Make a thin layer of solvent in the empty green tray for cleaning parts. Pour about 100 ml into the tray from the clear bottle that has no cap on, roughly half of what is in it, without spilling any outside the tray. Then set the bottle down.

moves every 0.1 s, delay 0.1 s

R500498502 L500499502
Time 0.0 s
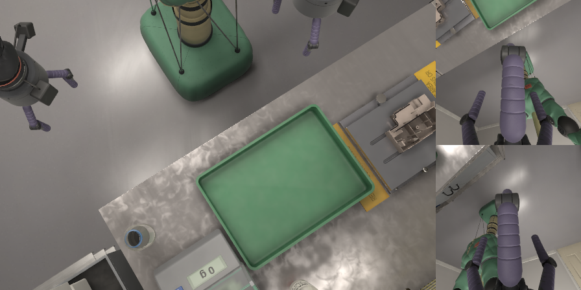C579 R415677307500600500416500446102e414609396 L539660339500600502415501447102e532624424

R501500500499502500500
R503502498497504499500
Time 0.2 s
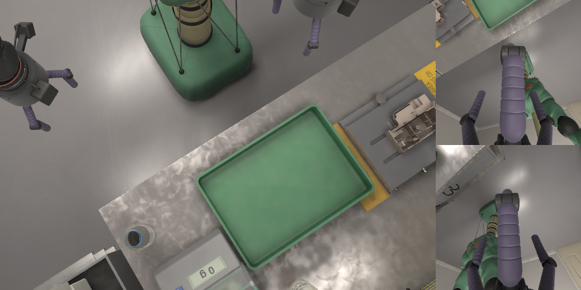C579 R415677307500600500416500446102e414609396 L539660339500600502415501447102e532624424

R507507493494509498500
R511513487490514496500
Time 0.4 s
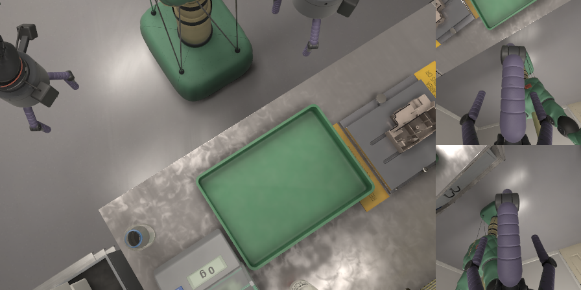C579 R416678306501600498415500448102e414609396 L539660339500600502415501447102e532624424

R516519482487521494500
R520524478484525491500
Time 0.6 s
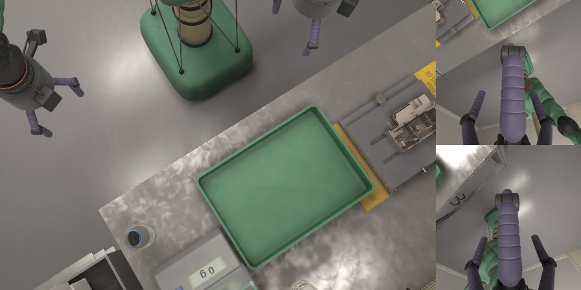C579 R418681303503600492410499456102e414609396 L539660339500600502415501447102e532624424

R522525476483528489500
R523526476483528487500
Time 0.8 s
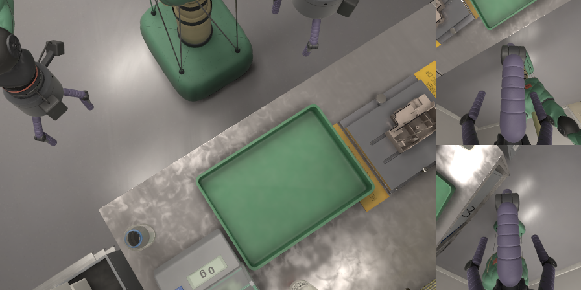C579 R421685299506598482404500470102e414609397 L539660339500600502415501447102e532624424

R523524477484529485500 L501498503
R524524478484528484500
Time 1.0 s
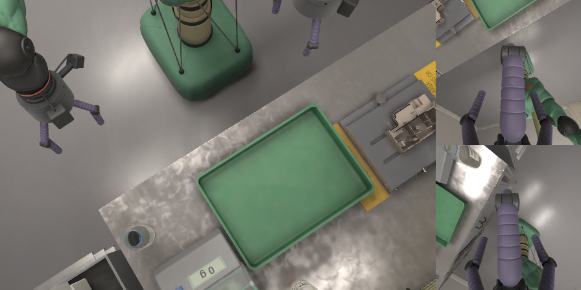C579 R425690295509595471401506487102e414609398 L539660339500600502415501447102e532624424

R523523479485528483500
R522523480485527482500
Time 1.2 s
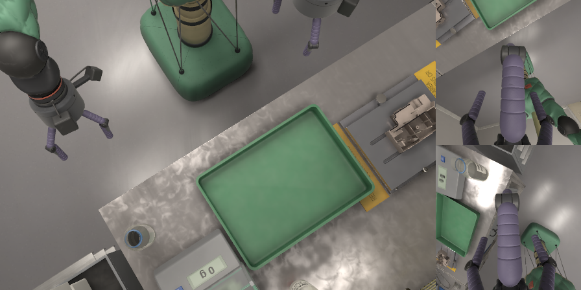C579 R429695291512591461401514503102e414609398 L539660339500600502415501447102e532624424

R521522480486527480500
R519521480486526479500
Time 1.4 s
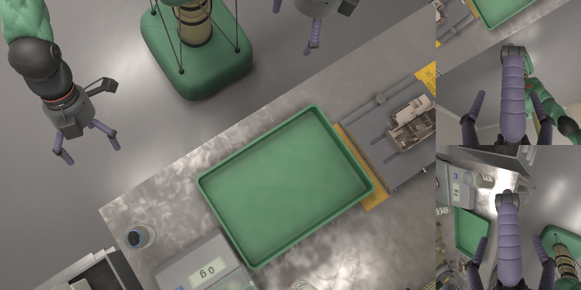C579 R432699287515586452405526517102e415610397 L539660339500600502415501447102e532624424

R519521480487526478500
R518520481487525477500
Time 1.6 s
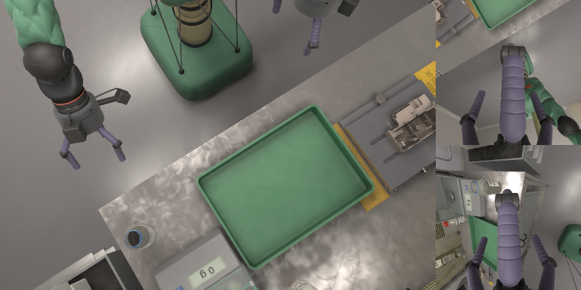C579 R436703283517580443413539529102e415612396 L539660339500600502415501447102e532624424

R517520481488524476500
R516519481488524476500e507524485
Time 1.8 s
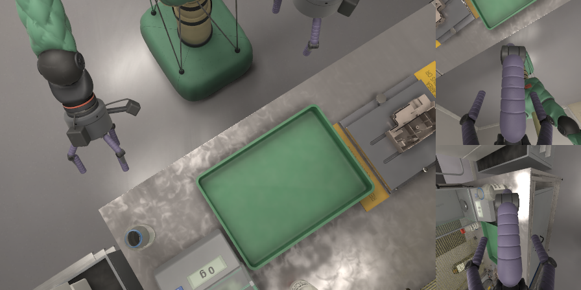C579 R439707280518573434424553538102e415614394 L539660339500600502415501447102e532624424

R514518481488523475500
R513518481488523475500
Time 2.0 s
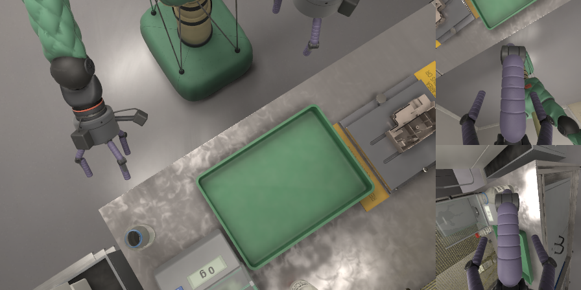C579 R441711276518566427438565544102e416617392 L539660339500600502415501447102e532624424

R511516482488522474500
R509516483488521473500
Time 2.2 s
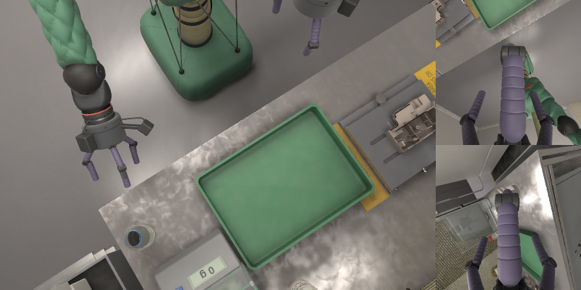C579 R444714273517558421455577546102e417622389 L539660339500600502415501447102e532625423

R506516483488520472500
R505515482487519472500
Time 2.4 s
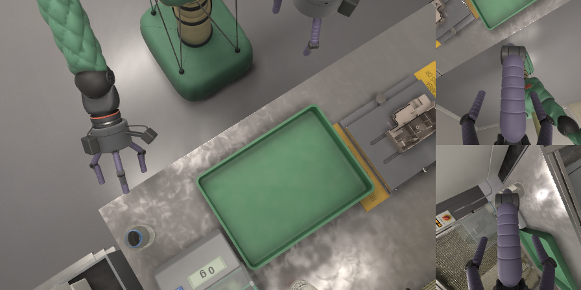C579 R445718270516550415475585546102e419626385 L539660339500600502415501447102e532625424

R503514482487518472500
R502513484487517473500
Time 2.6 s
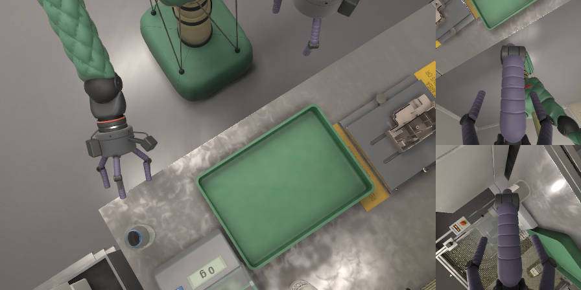C579 R446721266513541410495591541102e420630382 L539660339500600502415501447102e532625424

R501510486488514475500
R500508489490512478500
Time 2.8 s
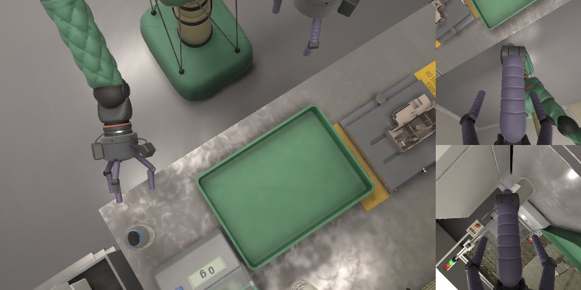C579 R447724262509531405518593532102e422638376 L539660339500600502415501447102e532625424

R499505492492509483500 L500499503
R499503496494506488500
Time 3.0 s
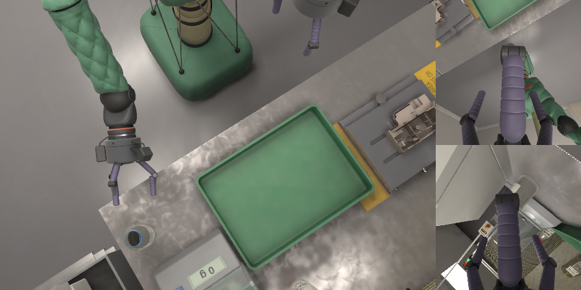C579 R447725261508526404528592527102e423641375 L539660339500600502415501447102e532625424

R500501498496503494500
R500499500
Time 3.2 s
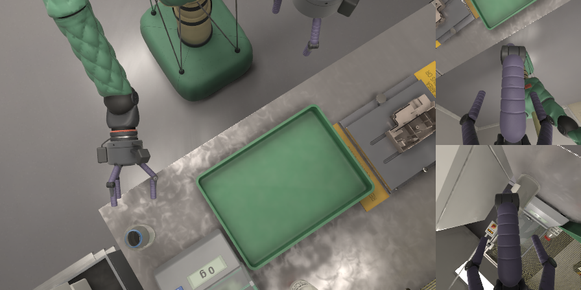C579 R447726260506522403535591523102e423643373 L539660339500600502415501447102e532625424

hold
hold
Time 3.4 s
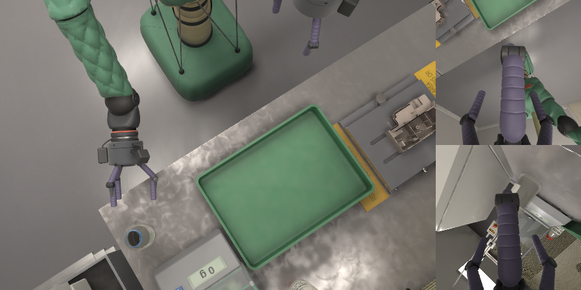C579 R447726259506521402536591522102e424645372 L539660339500600502415501447102e532625424

R500498502500500500500
hold
R500499499
R501502496
R502506489
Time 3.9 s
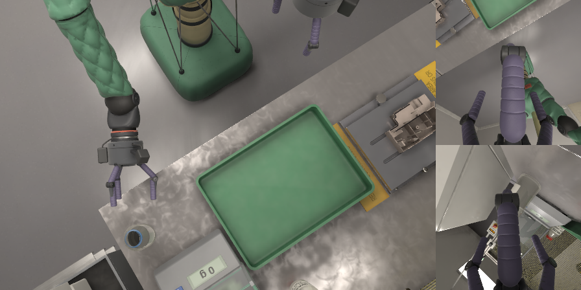C579 R447726259506521402536591522102e424645372 L539660339500600502415501447102e532625424

R503510481
R503511473
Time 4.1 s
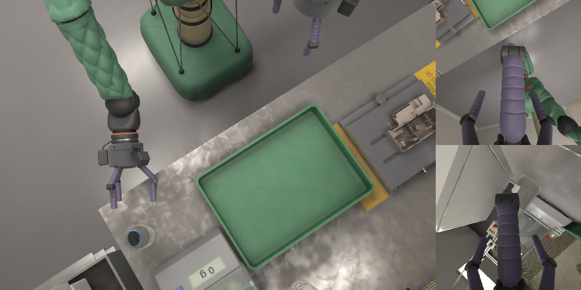C579 R447727258506521402536591522102e424646371 L539660339500600502415501447102e532625424

R502510467
R502508466
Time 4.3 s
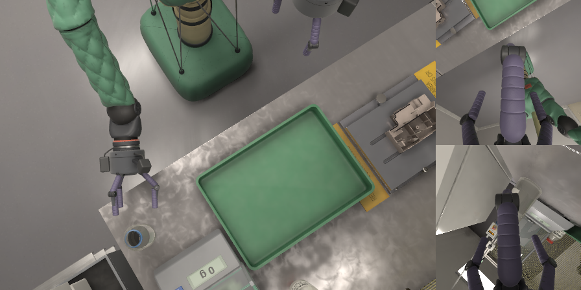C579 R447730253506521402536591522102e425650369 L539660339500600502415501447102e532625424

R502506467
R502504472
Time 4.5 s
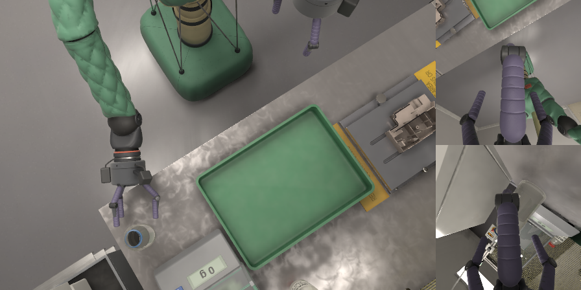C579 R448732247506521402536591522102e426655365 L539660339500600502415501447102e532625424

R502502477
R502501484
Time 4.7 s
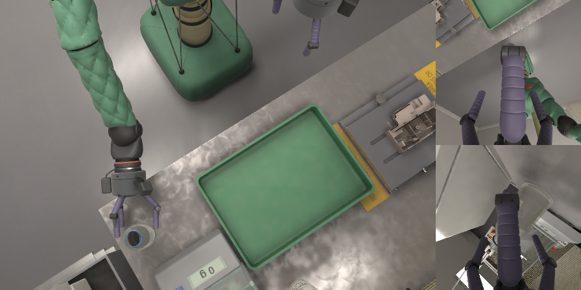C579 R448733241506521402536591522102e427659363 L539660339500600502415501447102e532624424

R502500490500500500464
R503499495
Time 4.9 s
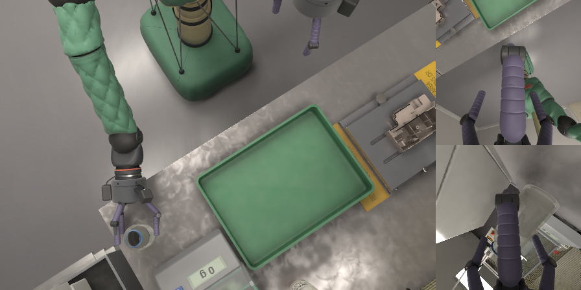C579 R448734237506521402536591522102e428661361 L539660339500600502415501447102e532624424

R504498499
hold
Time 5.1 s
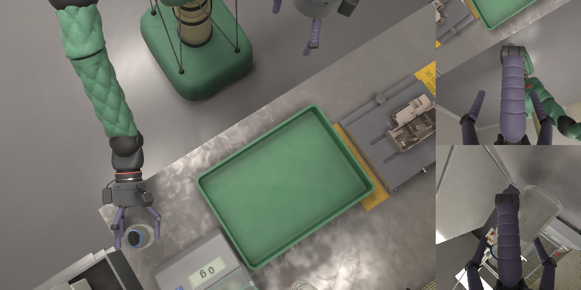C579 R448734236506521402536591522102e429662361 L539660339500600502415501447102e532624424

hold
hold
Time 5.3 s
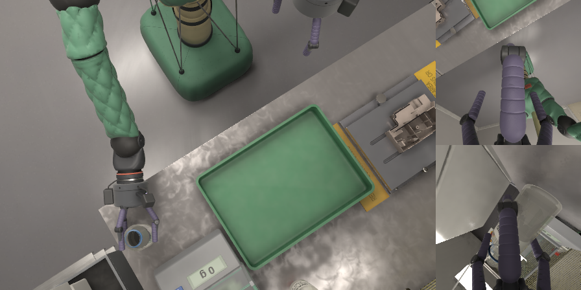C579 R449734236506521402536591522079e429663361 L539660339500600502415501447102e532624424

hold
hold
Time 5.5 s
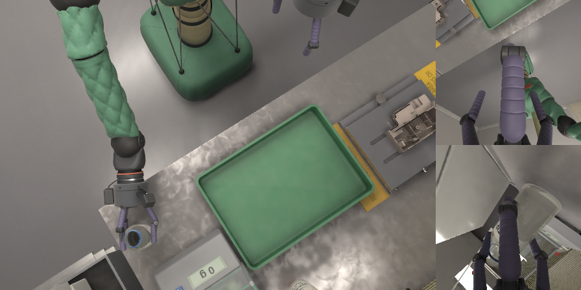C579 R449734236506521402536591522079e429663361 L539660339500600502415501447102e532625424

R500496502
R500495503
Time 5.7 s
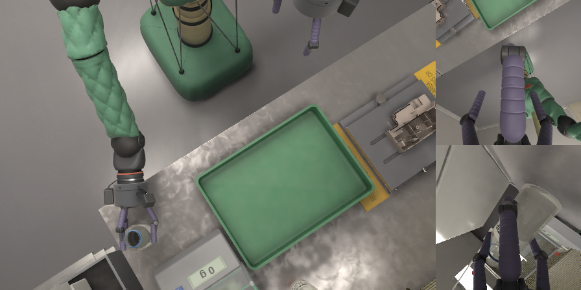C579 R449734236506521402536591522079e429663361 L539660339500600502415501447102e532625424

hold
hold
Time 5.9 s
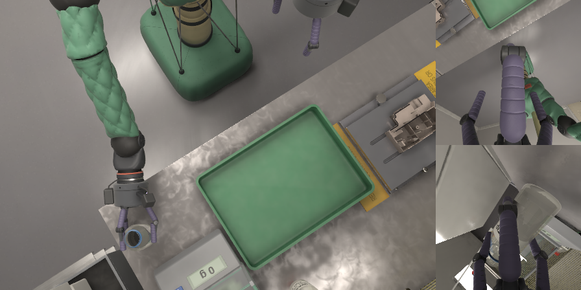C579 R449734236506522403536591522079e429662361 L539660339500600502415501447102e532625424

hold
hold
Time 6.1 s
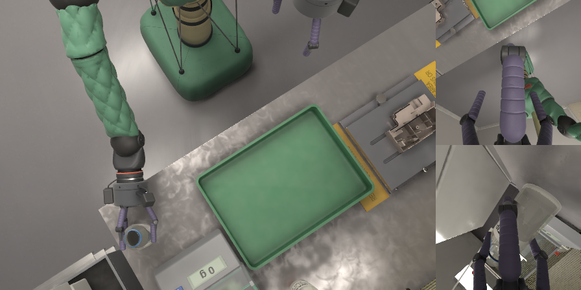C579 R449734236506522402536591522079e429662361 L539660339500600502415501447102e532625424

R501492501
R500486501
